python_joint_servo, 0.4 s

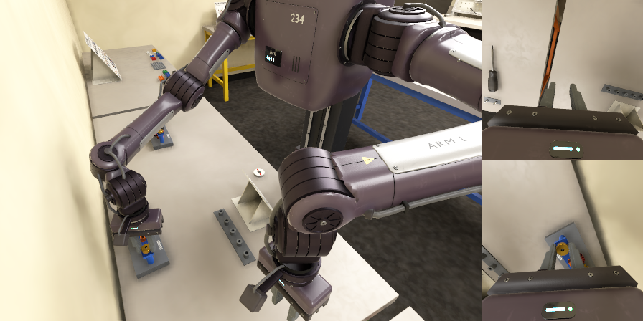R joints 52 -3 -43 35 -71 -58 41, 565 -19 87, 1 0 -100, 86 -52 1, 24. L joints 87 69 -102 106 -76 -5 126, 430 344 211, 0 0 -100, 0 -100 0, 28. Torso joints 875. Base. Camera 630 475 699, -49 -63 -60, -79 61 0
right.servo_j([0.902, -0.052, -0.742, 0.610, -1.238, -1.008, 0.708])
right.gripper.move(0.024)
left.servo_j([1.522, 1.207, -1.778, 1.843, -1.326, -0.088, 2.194])
left.gripper.move(0.028)
torso.move(0.875)
base.move(0.000, 0.000, 0.000)

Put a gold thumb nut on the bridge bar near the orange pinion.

right.servo_j([0.879, -0.059, -0.687, 0.622, -1.221, -1.065, 0.887])
right.gripper.move(0.019)
